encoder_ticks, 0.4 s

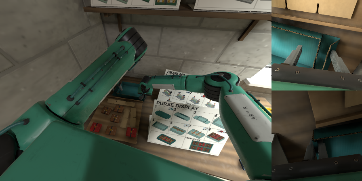R joints 86 -1 -116 74 85 -61 75, 610 91 889, 14 1 -99, -6 100 0, 9. L joints 105 -18 138 96 90 55 109, 599 341 922, 11 -20 -97, -7 98 -21, 75. Torso joints 737. Base. Head 17 49. Camera 131 23 1525, 63 19 -75, 29 -96 0
3028,2037,724,2884,3015,1350,2900,9,3240,1848,3622,3142,3066,2671,3290,75,737,0,0,2048,2243,2601

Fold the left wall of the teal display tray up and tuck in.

3025,2035,723,2883,3013,1352,2901,0,3216,1847,3635,3129,3089,2656,3285,75,737,0,0,2048,2245,2601
